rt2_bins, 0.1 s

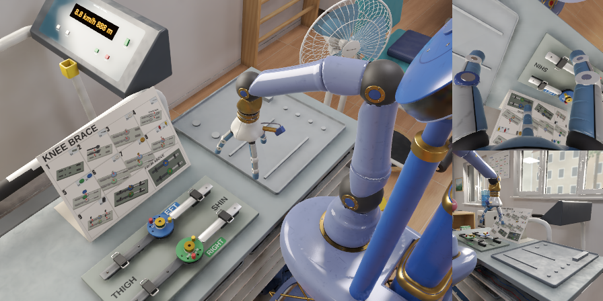R 391 61 199, 0 0 -100, 3 100 0, 142, tips 0 -83 147, 71 41 147, -71 41 147. Base. Camera -133 784 1138, 44 -53 -72, -76 -65 1

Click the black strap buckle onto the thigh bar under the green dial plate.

1 128 128 128 128 128 128 0 128 128 128 128 128 128 128 128 128 128 128 128
